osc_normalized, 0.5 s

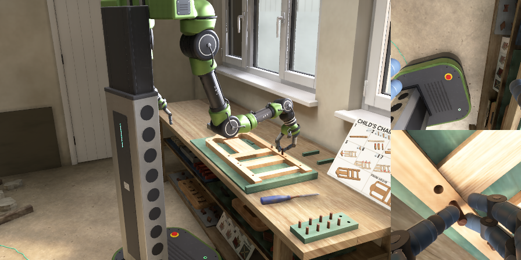R 571 -273 64, -7 25 -97, -63 74 24, 5, tips 0 -5 144, 12 20 147, -12 14 147. L 276 400 114, -1 0 -100, 94 -35 -1, 111, tips 0 65 146, 12 -63 147, -12 -63 147. Base. Camera -853 -1361 774, 59 74 -32, 78 -63 -3

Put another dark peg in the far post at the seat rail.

[0.002, -0.005, -0.053, 0.000, 0.000, 0.000, 1.00, 0.000, 0.000, 0.000, 0.000, 0.000, 0.000, 0.000, 0.000, 0.000, 0.000, 0.000, 0.000, 0.000, 0.000, 0.000, -0.76, 0.000, 0.000, 0.000, 0.000, 0.000, 0.000, 0.000, 0.000, 0.000, 0.000, 0.000, 0.000]
